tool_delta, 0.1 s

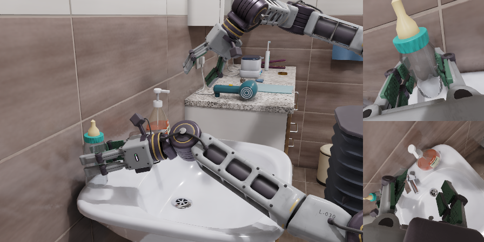R 51 163 987, -57 80 19, 81 52 25, 72. L -207 326 730, -96 25 13, 13 -1 99, 49. Camera 1246, 0 30 95, 100 0 0

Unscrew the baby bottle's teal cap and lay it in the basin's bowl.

R500500500500500501500 L500500500500500500481
